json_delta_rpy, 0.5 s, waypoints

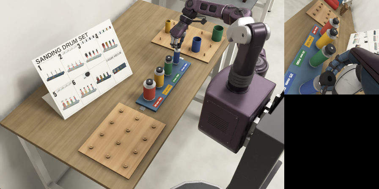R 505 -359 132, 2 0 -100, 9 100 0, 25, tips 12 20 104, 20 58 105, 6 58 105, -8 36 47, -18 35 42. Base. Camera -155 659 1107, 44 -50 -74, -75 -66 0

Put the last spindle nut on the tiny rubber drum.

{"arm": {"position": {"x": 1.2, "y": 0.2, "z": -6.5}, "rotation": {"roll": 0.1, "pitch": 0.7, "yaw": 0.0}, "grip": 0.12, "thumb": {"thumb_x": 2.2, "thumb_y": 15.1, "thumb_z": -4.0}, "index": {"index_x": -1.5, "index_y": -10.2, "index_z": -2.9}, "middle": {"middle_x": -0.9, "middle_y": -6.1, "middle_z": -1.9}, "ring": {"ring_x": -0.1, "ring_y": 0.1, "ring_z": -0.3}, "little": {"little_x": 0.5, "little_y": -0.8, "little_z": 0.8}}, "base": {"forward": -0.1, "left": 0.0, "turn_left": 0.0}}
